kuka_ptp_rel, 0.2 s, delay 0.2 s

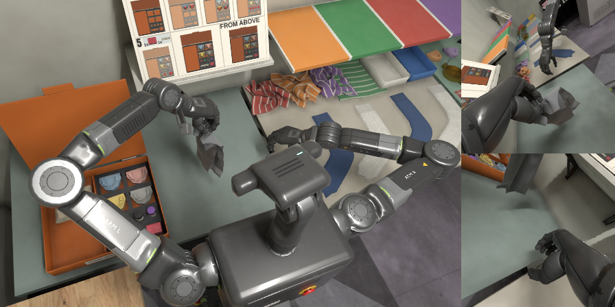R joints 101 82 -106 135 -110 40 -161, 376 -225 903, 8 7 -99, 75 65 11, 45, tips 15 17 125, 21 77 125, 4 77 125, -13 78 122, -28 79 109. L joints -47 143 69 102 140 -53 -32, 417 38 1099, 0 -4 -100, -10 99 -4, 0, tips 16 -42 121, 21 -57 124, 4 -54 124, -12 -52 122, -28 -54 109. Torso joints 251. Base. Camera -114 215 1901, 46 -23 -86, -34 -94 7

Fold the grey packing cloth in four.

R: PTP_REL {A1 0.10, A2 0.22, A3 0.04, A4 0.08, A5 -0.25, A6 0.18, A7 0.51}
R: GRIP(45.1)
L: PTP_REL {A1 -11.42, A2 0.27, A3 14.40, A4 -1.16, A5 -11.31, A6 -6.93, A7 7.06}
SET_torso({t1 -0.8})
